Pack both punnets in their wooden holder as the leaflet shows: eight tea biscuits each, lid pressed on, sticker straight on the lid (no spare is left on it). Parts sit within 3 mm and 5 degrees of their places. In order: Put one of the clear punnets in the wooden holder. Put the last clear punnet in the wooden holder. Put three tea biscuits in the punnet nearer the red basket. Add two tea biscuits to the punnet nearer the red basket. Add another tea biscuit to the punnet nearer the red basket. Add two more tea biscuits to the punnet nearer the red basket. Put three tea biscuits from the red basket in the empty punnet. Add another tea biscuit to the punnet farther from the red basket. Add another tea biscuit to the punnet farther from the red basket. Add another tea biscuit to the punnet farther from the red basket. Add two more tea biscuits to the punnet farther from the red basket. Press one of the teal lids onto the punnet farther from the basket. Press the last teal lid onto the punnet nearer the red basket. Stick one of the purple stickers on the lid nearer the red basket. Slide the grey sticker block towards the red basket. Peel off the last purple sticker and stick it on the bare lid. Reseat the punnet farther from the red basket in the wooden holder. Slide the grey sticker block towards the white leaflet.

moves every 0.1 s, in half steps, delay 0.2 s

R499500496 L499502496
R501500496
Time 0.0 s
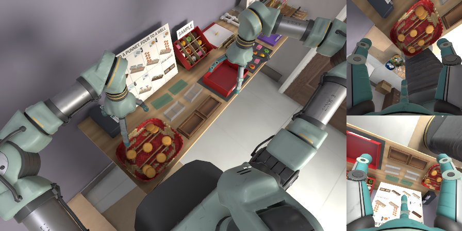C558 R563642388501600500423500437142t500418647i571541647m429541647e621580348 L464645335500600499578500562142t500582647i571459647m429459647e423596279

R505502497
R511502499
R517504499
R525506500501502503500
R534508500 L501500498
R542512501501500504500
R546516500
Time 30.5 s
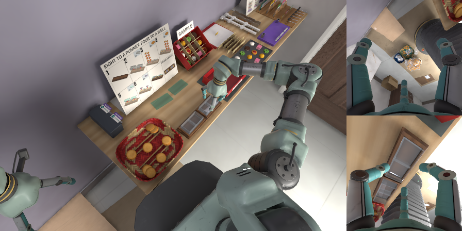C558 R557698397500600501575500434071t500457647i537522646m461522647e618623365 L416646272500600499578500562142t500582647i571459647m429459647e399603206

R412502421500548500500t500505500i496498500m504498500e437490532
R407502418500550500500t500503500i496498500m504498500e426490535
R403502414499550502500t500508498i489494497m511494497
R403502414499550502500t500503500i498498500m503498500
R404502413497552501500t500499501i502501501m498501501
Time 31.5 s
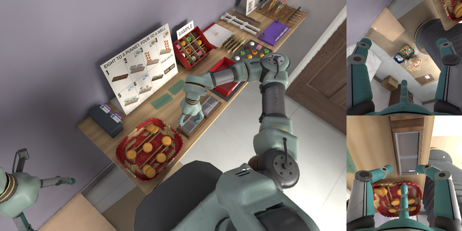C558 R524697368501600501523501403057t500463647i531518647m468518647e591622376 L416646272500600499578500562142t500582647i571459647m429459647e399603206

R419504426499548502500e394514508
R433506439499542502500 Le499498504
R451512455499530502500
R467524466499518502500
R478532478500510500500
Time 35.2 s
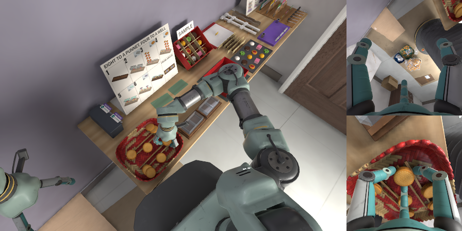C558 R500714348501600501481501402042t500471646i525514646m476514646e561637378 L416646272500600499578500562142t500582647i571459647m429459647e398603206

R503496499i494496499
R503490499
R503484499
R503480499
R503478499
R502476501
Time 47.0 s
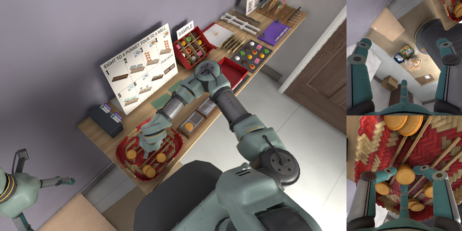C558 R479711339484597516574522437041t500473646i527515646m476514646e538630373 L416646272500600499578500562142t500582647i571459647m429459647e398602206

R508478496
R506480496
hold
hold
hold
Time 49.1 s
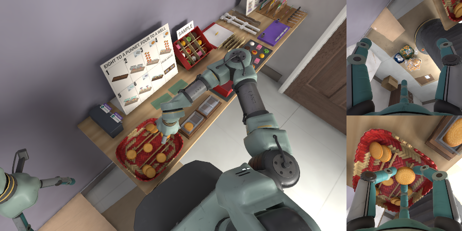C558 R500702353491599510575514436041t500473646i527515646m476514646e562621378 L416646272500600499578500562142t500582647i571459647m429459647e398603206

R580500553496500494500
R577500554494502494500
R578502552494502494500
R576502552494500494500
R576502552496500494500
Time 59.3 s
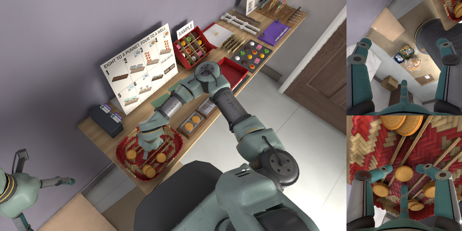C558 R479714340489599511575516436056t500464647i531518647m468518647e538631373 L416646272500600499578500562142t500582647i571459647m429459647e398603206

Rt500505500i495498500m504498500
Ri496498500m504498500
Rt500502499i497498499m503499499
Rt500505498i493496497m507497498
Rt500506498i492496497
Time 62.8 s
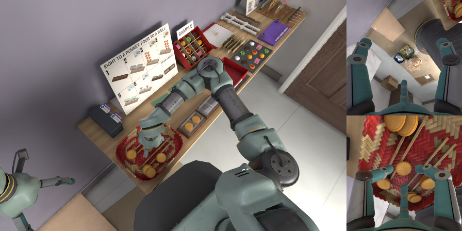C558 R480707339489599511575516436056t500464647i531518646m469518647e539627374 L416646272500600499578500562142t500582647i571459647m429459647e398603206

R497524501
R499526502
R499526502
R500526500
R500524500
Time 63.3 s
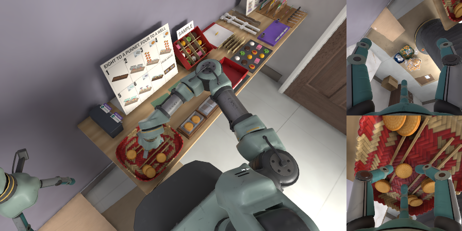C558 R480711340489599511575516436056t500464647i531518646m469518647e538630373 L416646272500600499578500562142t500582647i571459647m429459647e398603206

hold
R500510500
hold
hold
hold
Rt500509500i493496500m507496500
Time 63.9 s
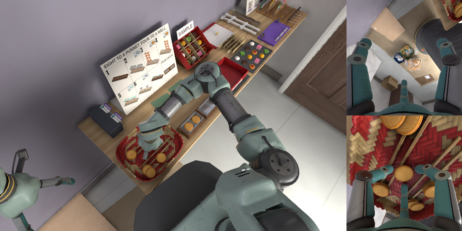C558 R479714339489599511575516436055t500464647i531518646m470518646e538632373 L416646272500600499578500562142t500582647i571459647m429459647e398603206

Rt500513500i490494500m510494500
Ri490494500m510494500
Rt500503499i496498499m504497499
Rt500504497i493496497m505497497
hold
Rt500504498i495497498m504498498
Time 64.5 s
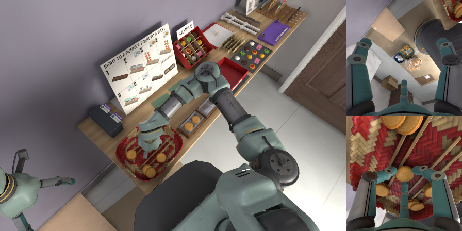C558 R479714339489599511575516436040t500472647i525515647m476514647e538632373 L416646272500600499578500562142t500582647i571459647m429459647e398603206

Ri495497498
Rt500504499i495496498m505498499
hold
hold
R504498499
R504492499
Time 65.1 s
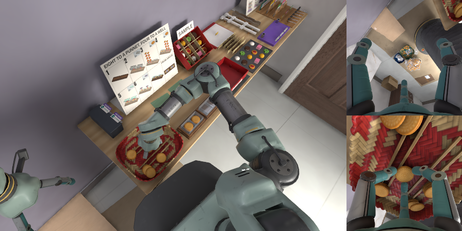C558 R479714339489599511575516436040t500473646i524514646m476514646e538632373 L416646272500600499578500562142t500582647i571459647m429459647e398603206

R504486499e498480499
R505482497t500506498m505496498
R505480497t500503499i497499499
R505480497t500503500i497499500m502498500
R505482497t500499502i501501502m499501502
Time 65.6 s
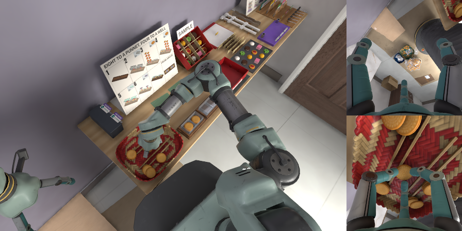C558 R480711339489599511575516436028t500478645i519511644m481511644e538629373 L416646272500600499578500562142t500582647i571459647m429459647e398602206

R503484497t500498501i501501501m499501501
R503488497t500502499i496498499m504498499
R503494499t500500501i500500501m500500501
Rt500503499i496498499m504498499
Rt500503500i497498499m503498499
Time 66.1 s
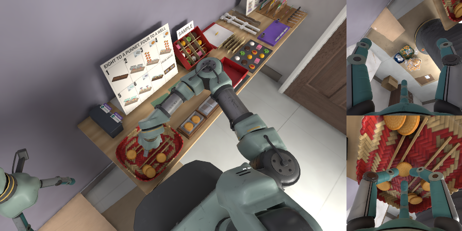C558 R480708339489599511575516436026t500479645i518510645m482510645e538627373 L416646272500600499578500562142t500582647i571459647m429459647e398602206

Rt500498501i502501501m498501501
hold
Rt500493501i507504502m493504502
Rt500487500i512507501m488507501
Rt500489500
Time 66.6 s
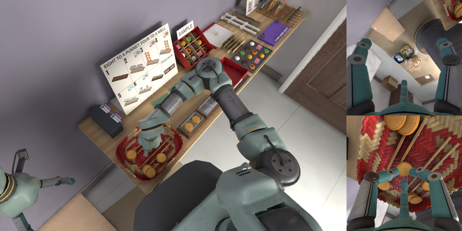C558 R480708339489599511575516436028t500477647i519511646m481511646e538627373 L416646272500600499578500562142t500582647i571459647m429459647e398602206

hold
hold
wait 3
R502506501
R502512501
R502520501
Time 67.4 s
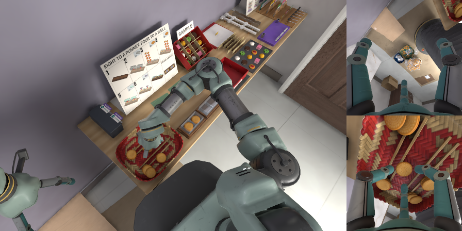C558 R480708339489599511575516436053t500466647i530517647m470517647e538627373 L416646272500600499578500562142t500582647i571459647m429459647e398602206

R501522503498500499500
R501524503
R499526502
R499524502
R499520502498500499500
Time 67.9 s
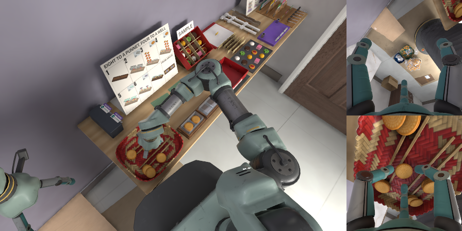C558 R480711339489599511575515436053t500466647i530517647m470517647e538629373 L416646272500600499578500562142t500582647i571459647m429459647e398602206

R501514503
hold
R502508501500500500500
hold
hold
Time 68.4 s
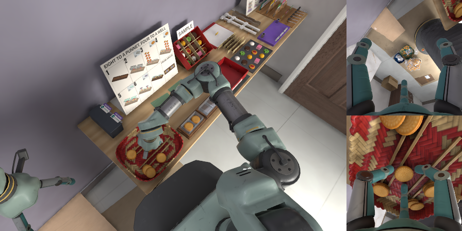C558 R479714340490599510575514435053t500466647i530517647m470517647e538631373 L416646272500600499578500562142t500582647i571459647m429459647e398602206

hold
Rt500505500i496498500m504497500
hold
Rt500505500
R504506499t500505500i496498500m504498500
Rt500505500i496498500m504498500
Ri496498500m504498500
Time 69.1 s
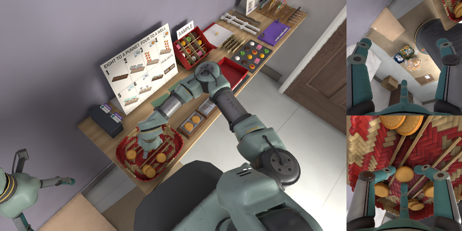C558 R479714340490599510575514435046t500471647i528516646m473515646e538631373 L416646272500600499578500562142t500582647i571459647m429459647e398602206

Rt500501500i499500500m501500500
Rt500504498i496498498m505498498
Rt500506497i493496497m507496497
Rt500506498i493496498
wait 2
R504502499
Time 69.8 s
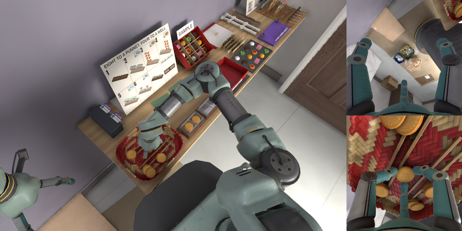C558 R479714340490599510575514436040t500474646i526515646m476514646e538631373 L416646272500600499578500562142t500582647i571459647m429459647e398602206

R504500499
R504498499
R504496499
R503494499
R503494499
R503492499t500504499i496498499m505498499
R503490499
R504486499t500503499i496498499m504498499
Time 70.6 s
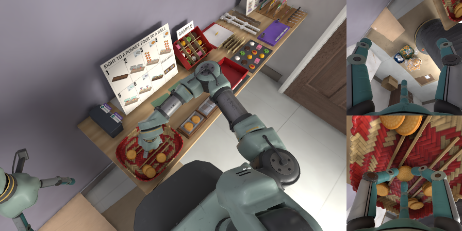C558 R479713340490599510575514435032t500478645i523512645m479512645e538630373 L416646272500600499578500562142t500582647i571459647m429459647e398602206

R505484497
R505484497
R503488497
R503492499
hold
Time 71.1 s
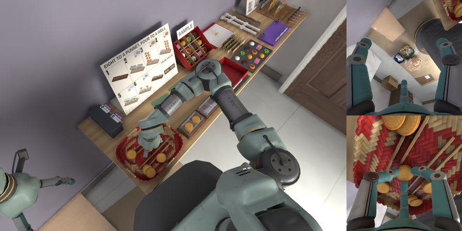C558 R480710339490599510575514435031t500479645i522512645m479512645e539628373 L416646272500600499578500562142t500582647i571459647m429459647e398602206

hold
hold
R503498499
R504494501
R504488501
R506482502
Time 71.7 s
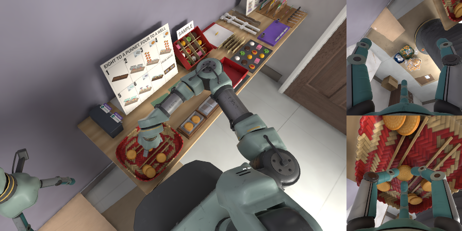C558 R480709339490599510575514435031t500479645i522512645m479512645e539628373 L416646272500600499578500562142t500582647i571459647m429459647e398602206

R506478502499500497500
R508476502
R513478506
R516480509
R522486511498500499500
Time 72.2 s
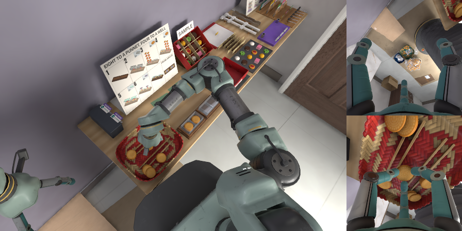C558 R480705340490599509575513435031t500479645i522512645m479512645e539625374 L416646272500600499578500562142t500582647i571459647m429459647e398602206

R527492515
R534496517497500497500
R541500522
R550500527497500497500
R555502530497500497500
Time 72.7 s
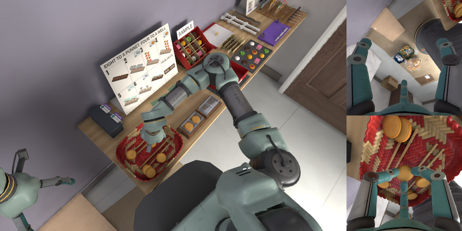C558 R485702342491599508575512435031t500479645i522512645m479512645e546623376 L416646272500600499578500562142t500582647i571459647m429459647e398602206

R561502532497500497500
R560502534497500497500
R562502535497500497500
R562502535497500495500
R562502535
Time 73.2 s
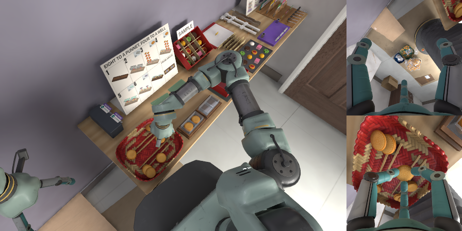C558 R494702348493600506575509435031t500479645i522512645m479512645e556622378 L416646272500600499578500562142t500582647i571459647m429459647e398602206

R560502534497500495500e562486503
R560502534
R560502534497500497500
R562502535497500497500
R563502533497500497500
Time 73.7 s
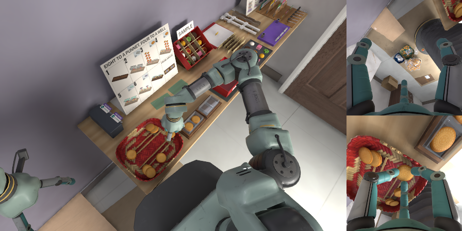C558 R506702355496600504576506435031t500479645i522512645m479512645e569621379 L416646272500600499578500562142t500582647i571459647m429459647e398603206

R560502534497500497500
R560500534
R555500532497500497500
R552500529
R543502522499500496500
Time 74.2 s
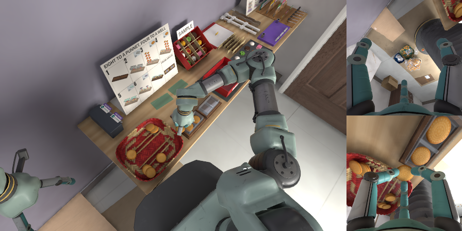C558 R519702362498600502576503435031t500479645i522512645m479512645e585620378 L416646272500600499578500562142t500582647i571459647m429459647e398603206

R536504518499500496500
R527508513
R520510511
R513512506
R508512502
